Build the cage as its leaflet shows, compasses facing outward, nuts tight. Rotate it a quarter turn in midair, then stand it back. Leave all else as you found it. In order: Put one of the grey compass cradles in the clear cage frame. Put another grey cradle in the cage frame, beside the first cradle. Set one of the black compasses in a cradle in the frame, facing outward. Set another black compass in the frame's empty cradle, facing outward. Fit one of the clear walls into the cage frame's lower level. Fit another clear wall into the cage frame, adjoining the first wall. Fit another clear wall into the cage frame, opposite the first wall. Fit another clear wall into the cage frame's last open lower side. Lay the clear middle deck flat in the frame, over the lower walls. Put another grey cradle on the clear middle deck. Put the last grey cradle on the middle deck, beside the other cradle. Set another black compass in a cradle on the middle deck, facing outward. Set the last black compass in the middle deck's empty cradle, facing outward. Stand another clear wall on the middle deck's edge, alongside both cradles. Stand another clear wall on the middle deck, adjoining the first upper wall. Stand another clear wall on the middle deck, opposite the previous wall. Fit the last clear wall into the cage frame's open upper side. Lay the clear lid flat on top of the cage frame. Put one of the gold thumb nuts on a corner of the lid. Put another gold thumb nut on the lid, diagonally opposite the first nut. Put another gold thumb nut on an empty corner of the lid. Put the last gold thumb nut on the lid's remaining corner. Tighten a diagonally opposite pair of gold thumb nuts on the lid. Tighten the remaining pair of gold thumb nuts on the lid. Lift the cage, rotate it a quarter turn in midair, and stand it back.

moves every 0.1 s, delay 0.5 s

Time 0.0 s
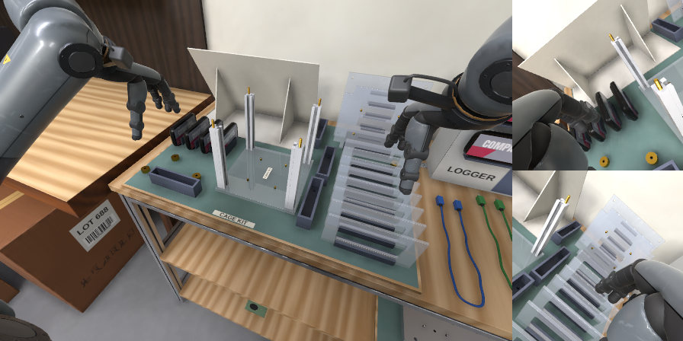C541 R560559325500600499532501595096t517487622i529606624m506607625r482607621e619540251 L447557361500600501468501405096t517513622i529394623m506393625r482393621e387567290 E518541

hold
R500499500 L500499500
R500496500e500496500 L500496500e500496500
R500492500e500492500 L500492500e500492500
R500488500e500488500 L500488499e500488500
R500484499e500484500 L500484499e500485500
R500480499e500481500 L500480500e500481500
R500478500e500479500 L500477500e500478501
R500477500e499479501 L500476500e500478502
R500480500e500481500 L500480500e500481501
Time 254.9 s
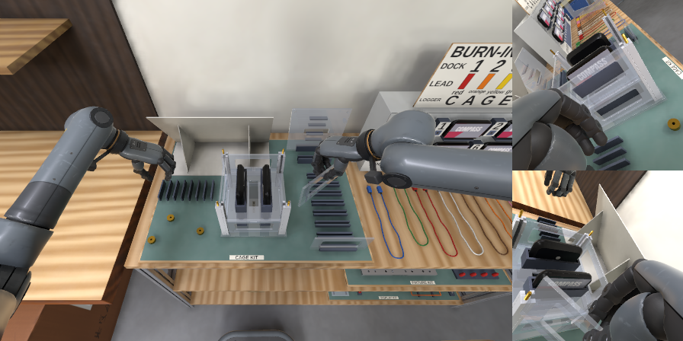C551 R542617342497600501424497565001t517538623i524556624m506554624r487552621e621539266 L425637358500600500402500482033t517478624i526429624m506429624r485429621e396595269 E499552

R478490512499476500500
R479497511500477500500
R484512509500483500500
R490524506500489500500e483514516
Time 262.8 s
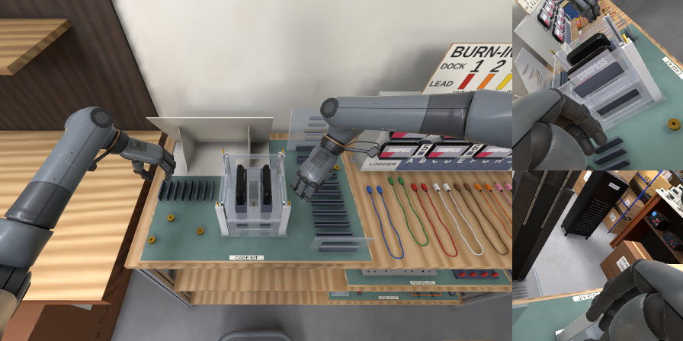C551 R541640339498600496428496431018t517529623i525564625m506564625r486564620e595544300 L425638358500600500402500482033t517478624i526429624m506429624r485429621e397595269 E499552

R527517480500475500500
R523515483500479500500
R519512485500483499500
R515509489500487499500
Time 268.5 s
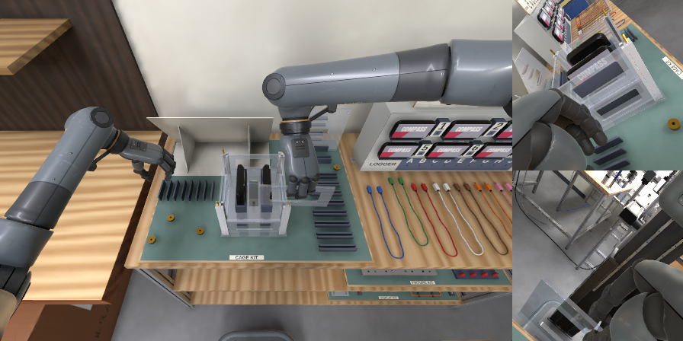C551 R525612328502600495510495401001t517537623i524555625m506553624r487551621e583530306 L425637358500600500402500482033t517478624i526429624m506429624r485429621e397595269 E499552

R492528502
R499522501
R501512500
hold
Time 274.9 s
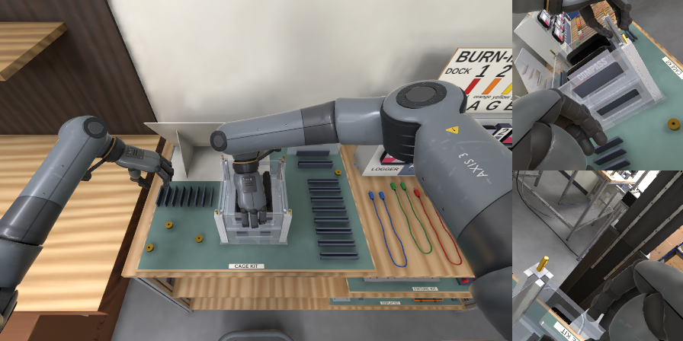C551 R501643326503600495512494401019t517529624i525564625m506564625r486564621e556551313 L425637350500600500402500482033t517478624i526429624m506429624r485429621e394596262 E499552

hold
R500499498
hold
hold
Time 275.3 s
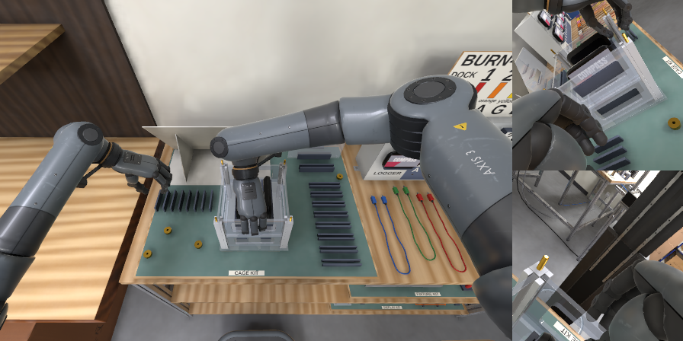C551 R501642321503600495512494401019t517529624i525564625m506564625r486564621e558549313 L425637346500600500402500482033t517478624i526429624m506429624r485429621e393597257 E499552

hold
R500489500
R501476501501500500500t500499500i500501500m500502500r500502500
R506469507504500500500t500498500i500502500
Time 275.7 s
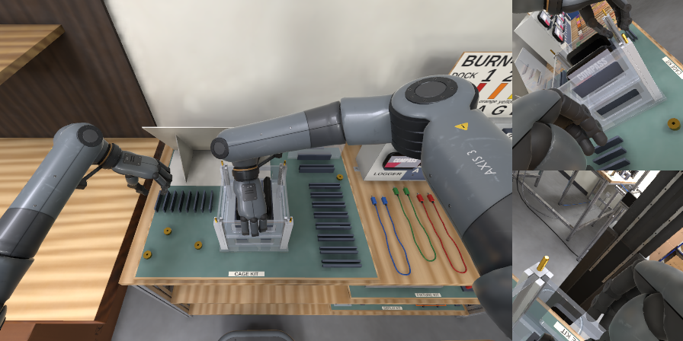C551 R501642321503600495512494401019t517529624i525564625m506564625r486564621e558549314 L426637345500600500402500483033t517478624i526429624m506429624r485429621e392597257 E499552

R512468514508501500500t500499500e517471497
R517476521513501501500t500496500i500504500m500504500r500504500e519471496
R521487526516501501500t500499500i500501500m500501500r500502500e521476494
R523494529517502501500t500494500i501506500m500506500r499506500
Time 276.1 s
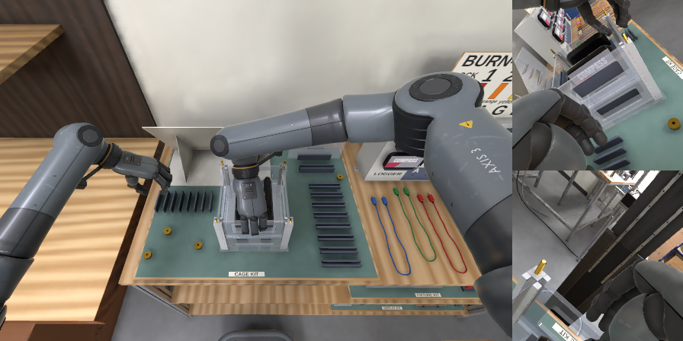C551 R501639321503600495512494401019t517529624i525565625m506564625r486564621e559548314 L426637345500600500402500483033t517478624i526429624m506429624r485429621e392597257 E499552

R523497529517502501500t500499500i500501500m500501500r500501500
R522498528517501501500t500494500i501506500m500506500r499506500
R522498528517501500500t500499500i500500499m500501500r500501500
R522498528517502500500t500494500i501506500m500506500r499506500e515487492
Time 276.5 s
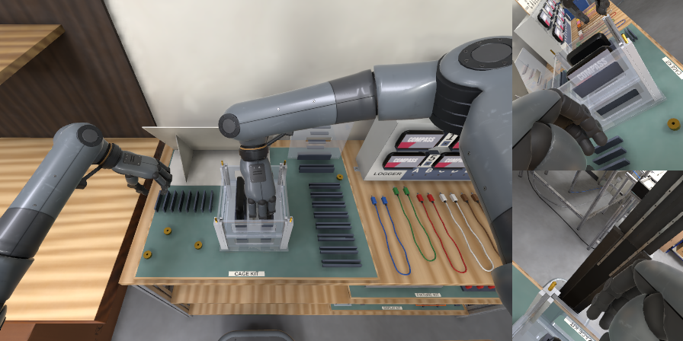C551 R507628328502599510511510401025t516526624i525568625m506568625r486568621e566537313 L426637345500600500402500483033t517478624i526429624m506429624r485429621e392597257 E499552

R522499528517502501500t500499500i500501500m500501500r500501500
R522499529517501501500t500494500i501506500m500506500r500505500
R522500528517501501500t500498500i500501500m500501500r500501500
R522500528517501501500t500493500i501506500m500506500r499506500
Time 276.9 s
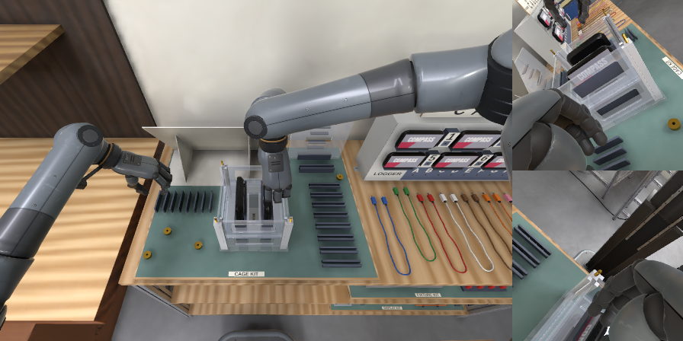C551 R517626342502594535509535407033t516522624i526572625m506572625r485573621e575531309 L426637345500600500402500483033t517478624i526429624m506429624r485429621e392597257 E499552

R522499528517501501500t501498500i500501500m500501500r500501500
R522499529517502501500t501494500i501506500m500506500r499506500e512499493
R523500529517502501500t500499500i500501500m500501500r500501500
R523500529517501500500t500494500i501506500m500506500r499506500
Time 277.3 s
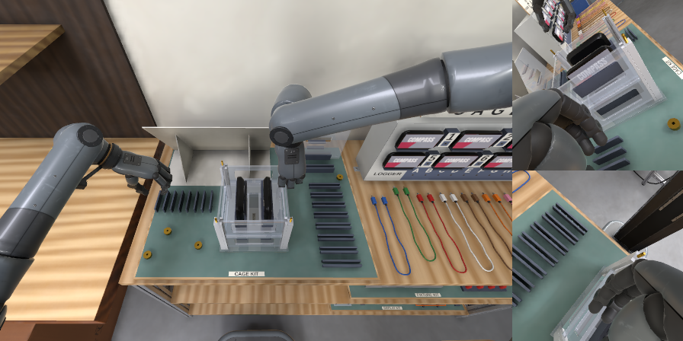C551 R527625355502582557506557418042t516518624i526576625m506577625r485577621e582527306 L426637345500600500402500483033t517478624i526429624m506429624r485429621e392597257 E499552

R522500529517501500500t500498500i500502500m500502500r500502500
R523501530518502501500t500493500i501507500m500507500r499507500
R523501530518502501500t500498500i500502500m500502500r500502500
R523500530518501501500t500493500i501506500m500506500r499506500
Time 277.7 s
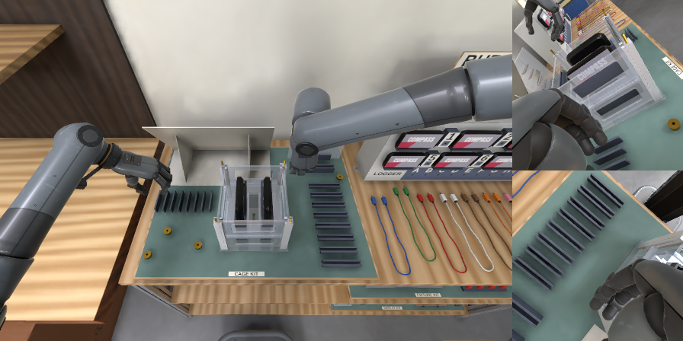C551 R536625368503565576504576435052t517513624i527581625m506581625r484581621e588526303 L426637345500600500402500483033t517478624i526429624m506429624r485429621e392597257 E499552

R523501530518501501500t500496500i500503500m500503500r500503500
R522503530517501501500t500491500i501508500m500508500r499508500
R522507530517501500500t500496500i500503500m500504500r500504500
R522516529517501500500t500493499i501507499m500508499r499507499
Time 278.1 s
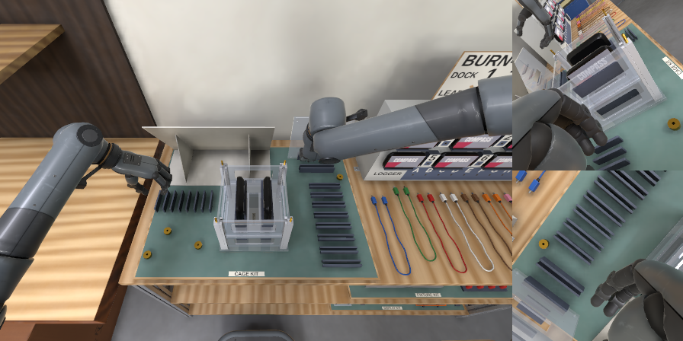C551 R546624382504543590502590456062t517508624i527586625m506586625r484587621e593530301 L426637345500600500402500483033t517478624i526429624m506429624r485429621e392597257 E499552

R520527526515501501500m500505499
R513537516510501501500t500491499i501506500m500509499r499509500
R505542506t500491498i501506500m500510500r499509500
R501537500r499507500
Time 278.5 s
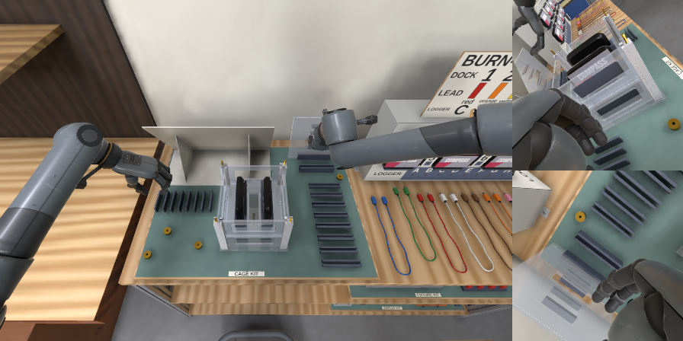C551 R556624395506519598501598481076t517500624i528593625m506593625r483593622e597539299 L426637345500600500402500483033t517478624i526429624m506429624r485429621e392597257 E499552

R500526499i500505499
R500513499
hold
R500501500
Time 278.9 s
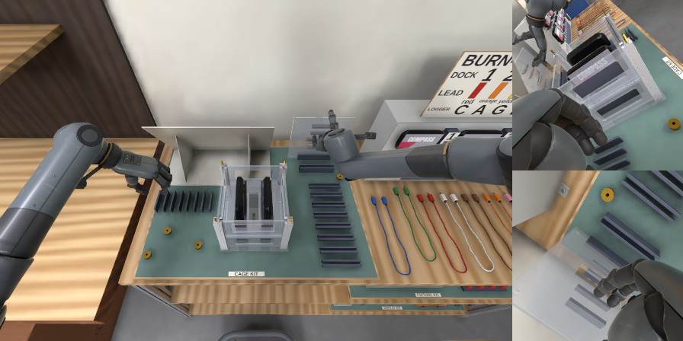C551 R562636404507502600500600498093t516492623i528600625m506602624r482602621e596557299 L425637345500600500402500483033t517478624i526429624m506429624r485429621e392597257 E499552

hold
hold
hold
hold
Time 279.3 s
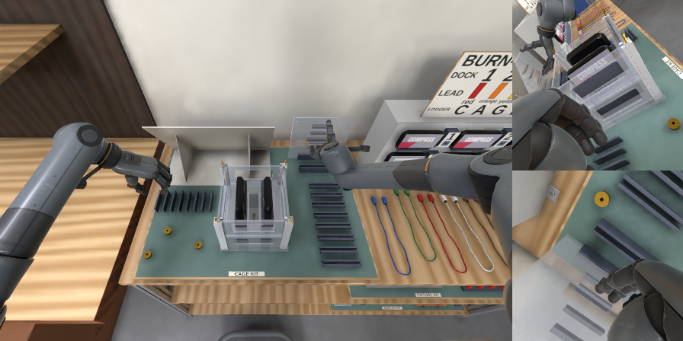C551 R563645404507501600500600499096t516488621i529606624m506607625r482607621e593566299 L426637345500600500402500483033t517478624i526429624m506429624r485429621e392597257 E499552

hold
hold
hold
hold
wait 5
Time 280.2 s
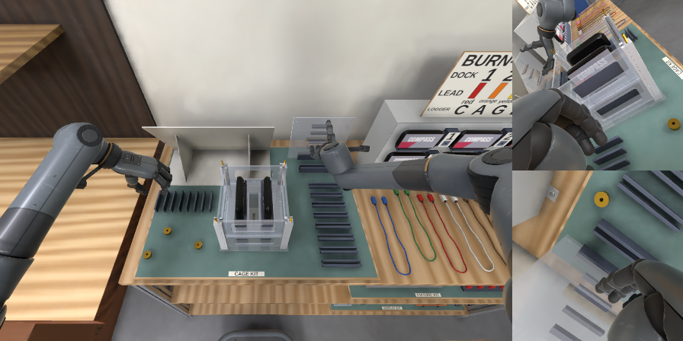C551 R563645404507501600500600499096t516488621i529606623m506607625r482607621e592566299 L426637345500600500402500483033t517478624i526429624m506429624r485429621e392597257 E499552

hold
R500500508
R500500517501500500500
R500499521
R500500521500501500500
R500499520
R500499516
R500499508
hold
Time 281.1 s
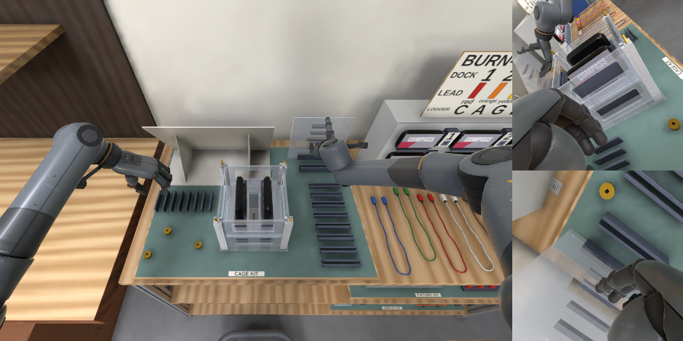C551 R563645409507500600500600500096t516488621i529606623m506607625r482607621e590568300 L426637345500600500402500483033t517478624i526429624m506429624r485429621e392597257 E499552

hold
Rt500510502i500498501m500497500r500497500
R500500500t500513502i500496501m500495500r500495500
Ri500496501m500495500r500495500
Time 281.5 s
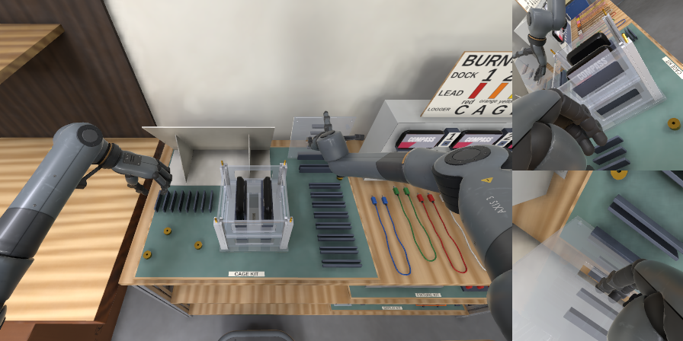C551 R563645417507500600500600500096t516488621i529606623m506607625r482607621e583570302 L426637345500600500402500483033t517478624i526429624m506429624r485429621e392597257 E499552

Rt500503501i500501500m500495500r500495500
Rt500505501i500499500m500499500r500499500
Rt501518502i500493502m500497500r500498501
Rt501532502i499486504m500493501r500496501
Rt502541499i499481504m500490501r500495501
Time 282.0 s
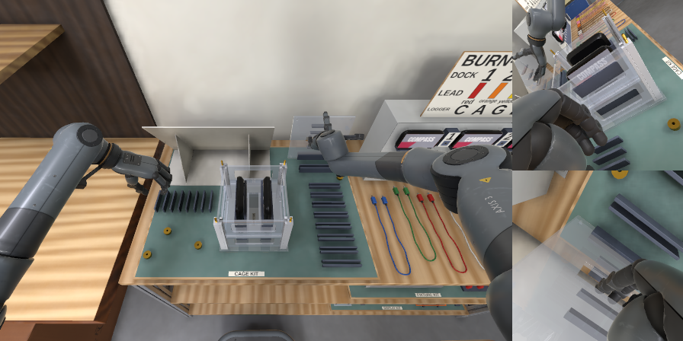C551 R563645417507500600500600500095t516493623i529605624m506605624r482604621e583570303 L426637345500600500402500483033t517478624i526429624m506429624r485429621e392597257 E499552

Ri499481504
Ri499481504m500490501
Ri499481504m500489501r500494501
Ri499481504
hold
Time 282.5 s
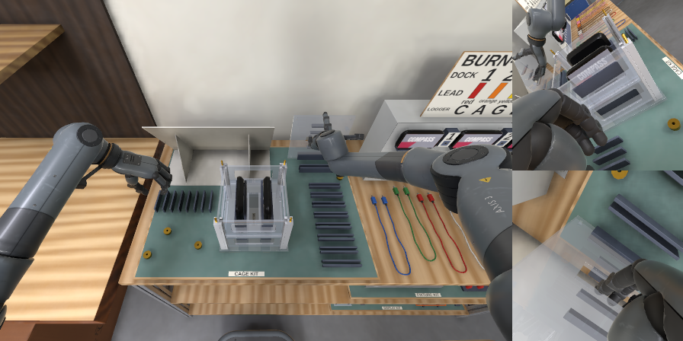C551 R563645417508500600500600500092t516494623i529603624m506602625r482602621e583570303 L426637345500600500402500483033t517478624i526429624m506429624r485429621e392597257 E499552

hold
R500490500
R499478498499501501500
R498464489496504504500e517460504
R496458476493507507500e521449501
R494457465490510510500e523446494
R494457461488512512500e520449491 Le500500499
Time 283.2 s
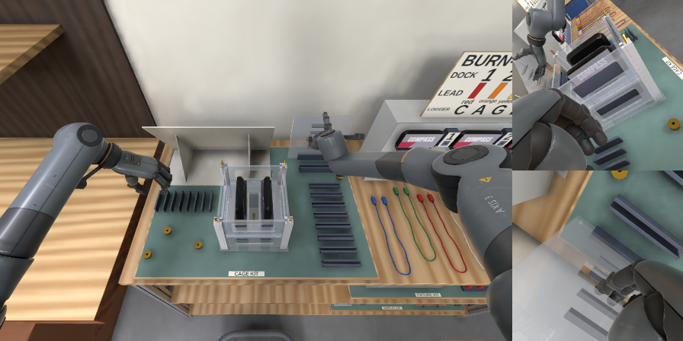C551 R563645417507500600500600500091t516495623i529604624m506602625r482602621e583570303 L426637345500600500402500483033t517478624i526429624m506429624r485429621e392597257 E499552

R494459462487512513500e516454489
R494462463487512513500
R494462463487513513500t503536499i499480504m500487500r500492502
R494462463487513512500
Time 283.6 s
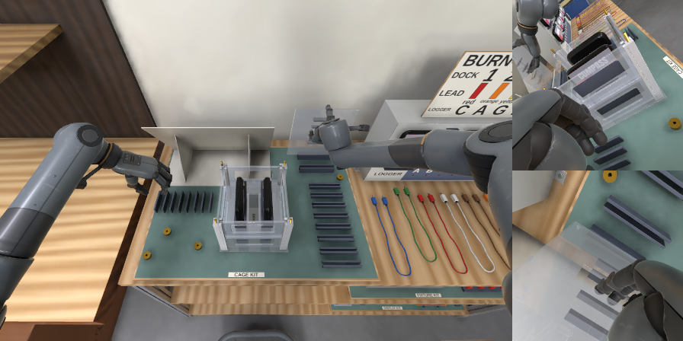C551 R562633411513506599495600494090t516497623i529604624m506604625r482604621e589556302 L425637345500600500402500483033t517478624i526429624m506429624r485429621e392597256 E499552

R493463463487513513500
R491466462487514514500
R488472464486515514500
R485479468486515514500
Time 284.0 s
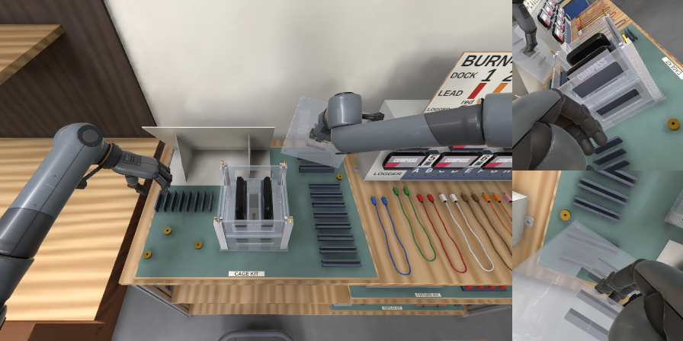C551 R560617395527528592474594479090t516497623i529604624m506604625r482604620e598536298 L426637345500600500402500483033t517478624i526429624m506429624r485429621e392597257 E499552

R482488472486514514500e500490495
R480495475486514515500e498494499
R478502477485515515500e498498502
R475508478485515515500e496503506
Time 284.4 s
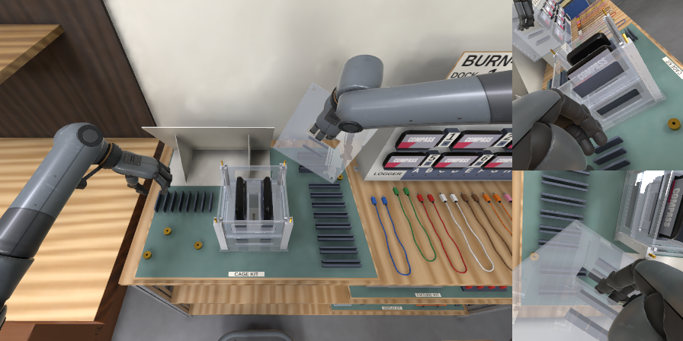C551 R557603378536551578452582469090t517497623i529604624m506603625r482603621e604524289 L426637345500600500402500483033t517478624i526429624m506429624r485429621e392597257 E499552

R473516481486515515500e495508509
R471522483486514515500e494511511
R470526485486514515500e493514513
R469529486486514515500e492517514
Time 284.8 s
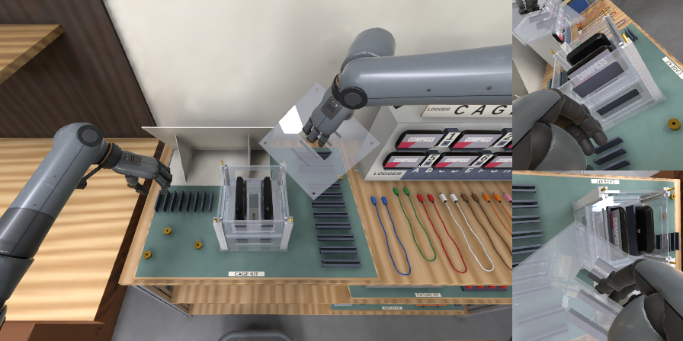C551 R550599364538572558430563467090t517497623i529604624m506603625r482603621e604520286 L426637345500600500402500483033t517478624i526429624m506429624r485429621e392597257 E499552

R468531486486514515500e492521514
R469531486486514515500e493523512
R472528488488513514500e494523510
R476524489489511512500e495522508
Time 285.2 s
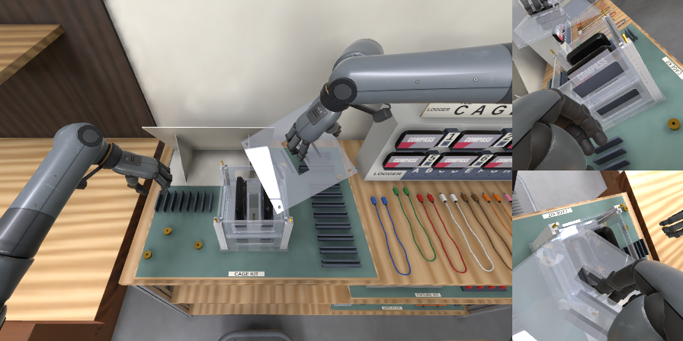C551 R538606355530589533412540474090t517497623i529604624m506603625r482603621e602523290 L426637345500600500402500483033t517478624i526429624m506429624r485429621e392597257 E499552

R482517491492508510500e497517505
R488511494495505507500
R494505497498503504500
hold
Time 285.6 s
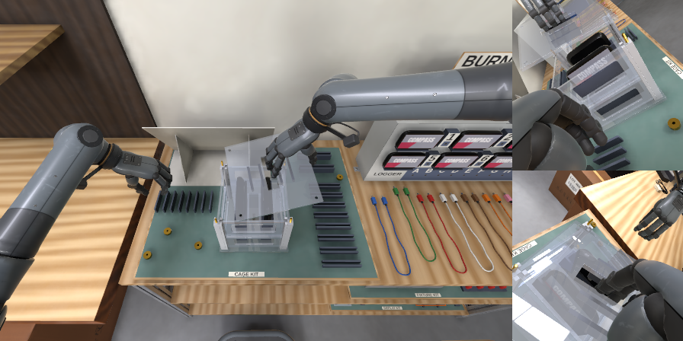C551 R524620348515598508402516488090t517496623i529603624m506603625r482603621e599531296 L426637345500600500402500483033t517478624i526429624m506429624r485429621e392597257 E499552

R500498499
R500498499
R500499500500499502500
R500501500498499502500
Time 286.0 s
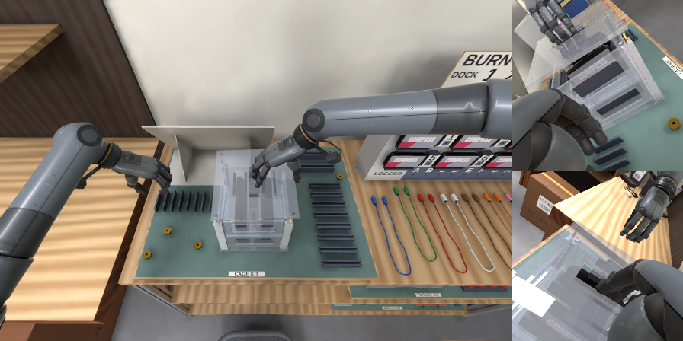C551 R515628344503600494400503500090t517496623i529603624m506603625r482603621e597537299 L426637345500600500402500483033t517478624i526429624m506429624r485429621e392597257 E499552

R501504499496500502500
R501505498496500502500
R501504499496500502500
R500502499
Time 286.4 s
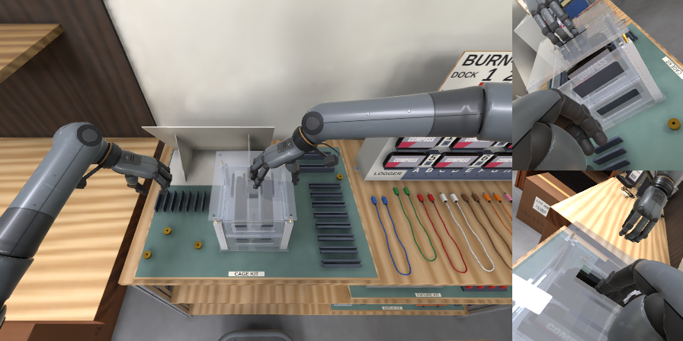C551 R514629344502600494400502501090t517496623i529603624m506603625r482603621e597538299 L426637345500600500402500483033t517478624i526429624m506429624r485429621e392597257 E499552

hold
hold
hold
hold
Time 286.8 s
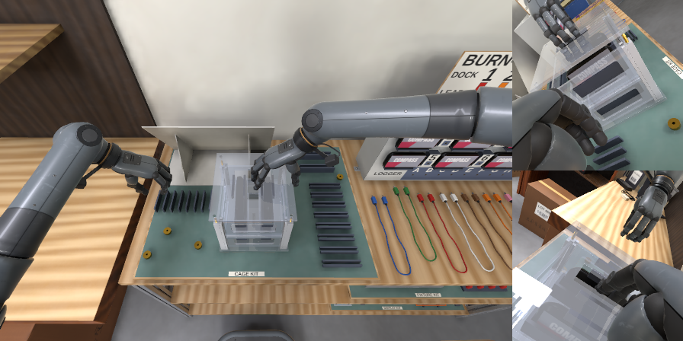C551 R515631344500599489400500500090t517496623i529603624m506603625r482603621e596541299 L426637345500600500402500483033t517478624i526429624m506429624r485429621e392597257 E499552

R501500500
R501505500
R500510499
R499512499
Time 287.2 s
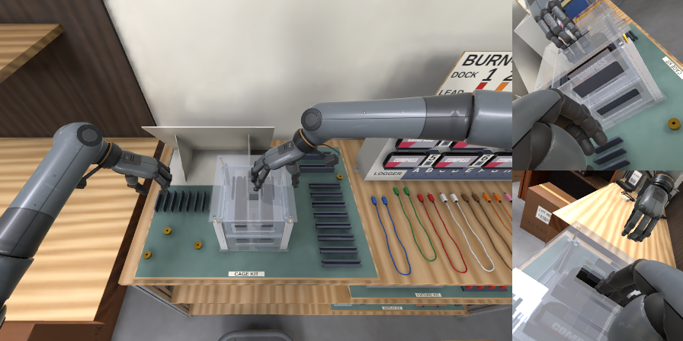C551 R515632343500599487400500500090t517496623i529603624m506603625r482603621e596542300 L426637345500600500402500483033t517478624i526429624m506429624r485429621e392597257 E499552

R500512499t501537499i499481504m500488501
R500506500
hold
hold
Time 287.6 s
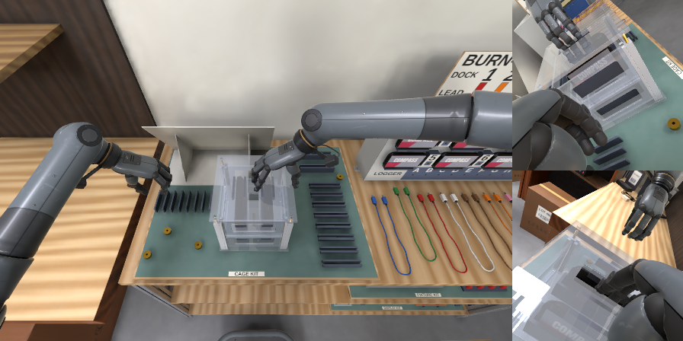C551 R515633344500599487400500500090t517496623i529603624m506603625r482603621e596543300 L426637345500600500402500483033t517478624i526429624m506429624r485429621e392597257 E499552

R500501499500500501500
hold
R501501499500500500500t501528500i499486503m500491500r500495501
Rt500509501i500495501m500497500r500499500
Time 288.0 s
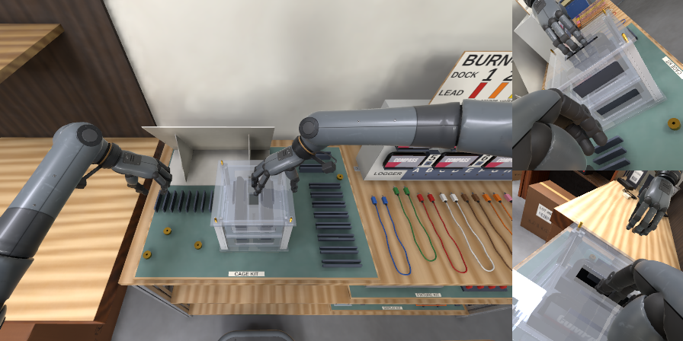C551 R515638343500599487400500500091t517496623i529604624m506603625r482603621e595546301 L426637345500600500402500483033t517478624i526429624m506429624r485429621e392597257 E499552

Rt500499500i500501500m500501500r500501500
Rt500499500i500501500m500501500r500501500
Rt500498500i500501499m500502500r500502500
Rt500498500
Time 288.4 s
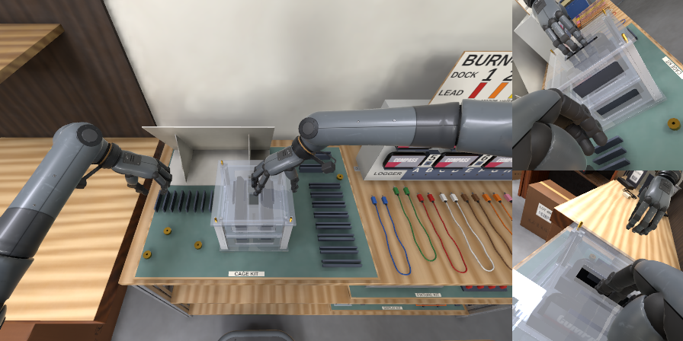C551 R515638343500599487400500500090t516496623i529603624m506603625r482603621e595546301 L426637345500600500402500483033t517478624i526429624m506429624r485429621e392597257 E499552

Rt500495499r500502500
Rt501494499m500501500
Ri500502499
hold
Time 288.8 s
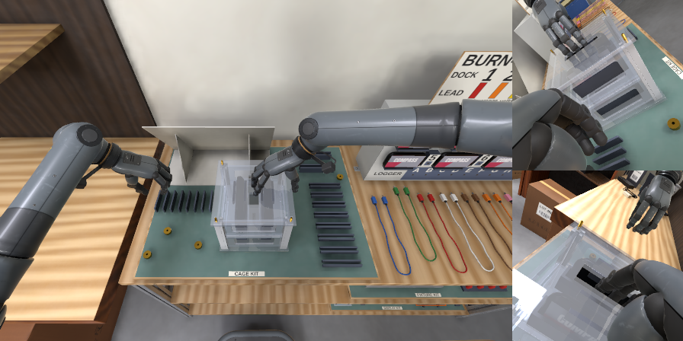C551 R515638344500599488400500500095t516494623i529606624m506605625r482605621e595546301 L426637345500600500402500483033t517478624i526429624m506429624r485429621e392597257 E499552

Ri500503499
Rt500501500
Ri500503499
hold
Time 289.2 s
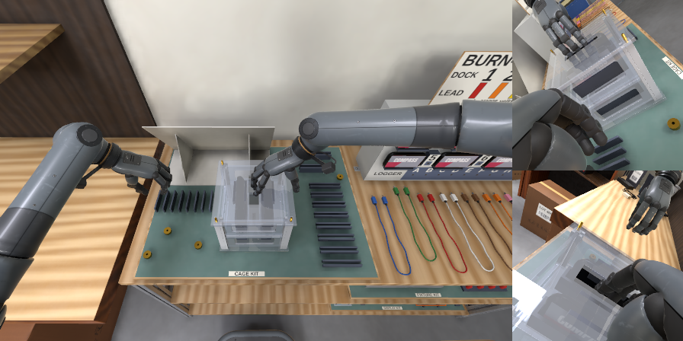C551 R515638343500599487400500500096t517487622i529604624m506606625r482607621e595546301 L426637345500600500402500483033t517478624i526429624m506429624r485429621e393597257 E499552

Ri500499500
hold
R500498500 L500501499t500501500i500499500m500499500r500499500
R501489500 L499508494500497500500
R506480500500503500500e506484496 L498516488500494500500i500498500m500498500r500498500
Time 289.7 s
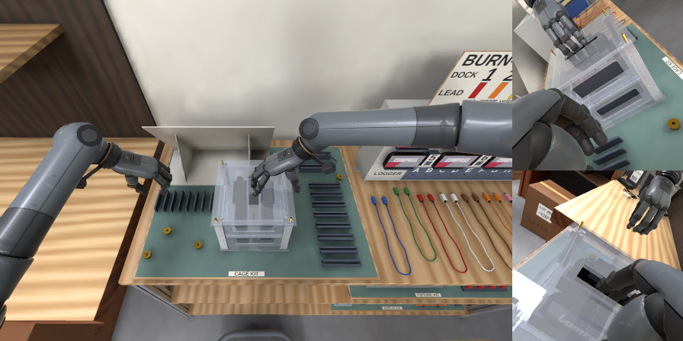C551 R515638343500599487400500500096t517487622i529607623m506606625r482607621e595546301 L426637345500600500402500483033t517478624i526429624m506429624r485429621e392597257 E499552

R519480500501509499500 L498521484500493500500t500501500
R531485499502513499500 L498521483501493500500t500501500
R531491498502512499500 L498516487501494500500
R524496498501510500500 L500511492500496500500t500501500
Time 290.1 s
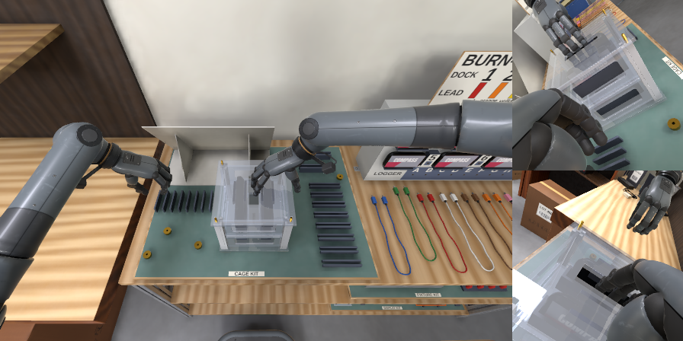C551 R515638343500599487400500500096t517487622i529606623m506606625r482607621e595546301 L426637345500600500402500483033t517478624i526429624m506429624r485428621e392597257 E499552

R516499500500508500500 L499513495500497501500
R513500501500506499500 L498518495500498501500
R517498501501508499500 L498527495500498500500
R525497500501511499500e512488483 L499535495500498500500
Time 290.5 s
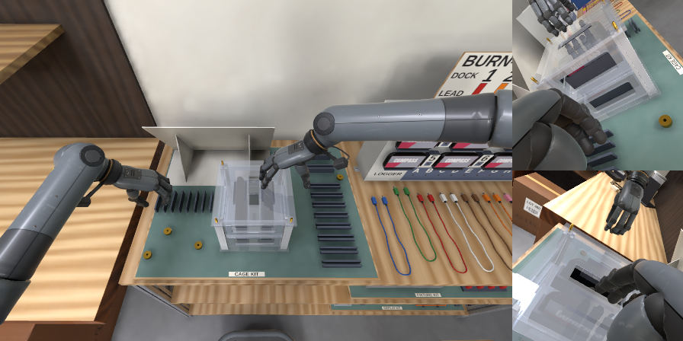C551 R523631343500599489401501512096t517487622i529606623m506606625r482607621e602539295 L425646339500600500404500473036t517479624i526427624m506427624r485427621e393600248 E499552

R537496498502515499500e516484475 L501539496
R547496498503519499500 L501538498
R552496499503522499500 L501531499
R553496499502523498500 L500522500
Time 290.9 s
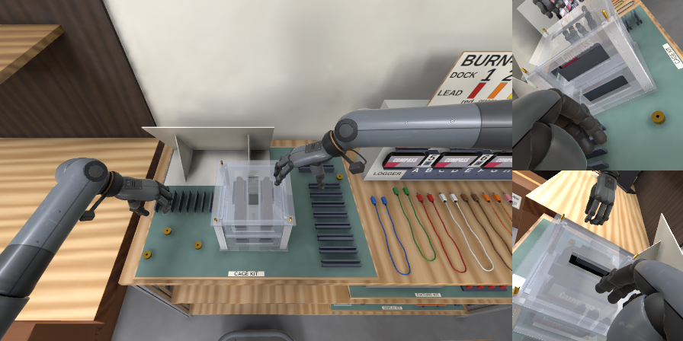C551 R531630343499600490403501525096t517487622i529606623m506606625r482607621e607535289 L424652336499600501405500468037t516480624i526427624m506427624r485427621e393601243 E499552

R548496498502521498500 L500511500
R542496498502518499500 L499504500
R532497499502514499500
R522498500501510499500
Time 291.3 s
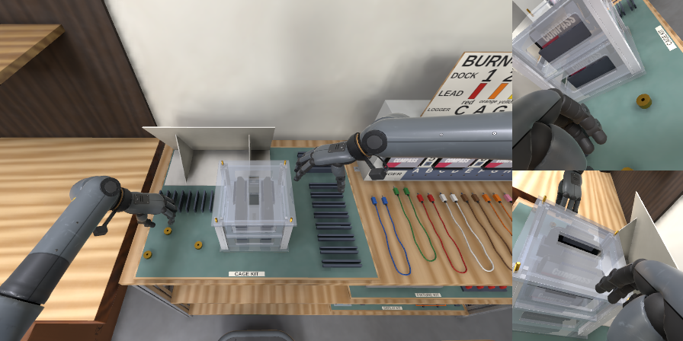C551 R546628343498600494411501546096t517487622i529606623m506606625r482607621e614530279 L424668335500600500406500466037t517480624i526427624m506427624r485426621e397605243 E499552

R511500500500505499500
R504500500
hold
hold
